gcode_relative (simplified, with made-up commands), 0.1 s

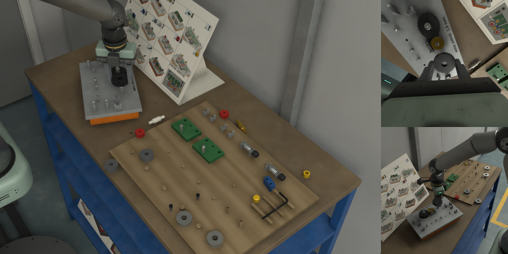R 485 -4 107, 0 0 -100, 72 -69 0, 52. Base. Camera -37 -1047 1040, 43 56 -71, 80 -60 0

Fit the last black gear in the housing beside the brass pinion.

G91 G1 X0.0 Y0.0 Z-2.2 A0.0 B0.0 C0.0 S43.2
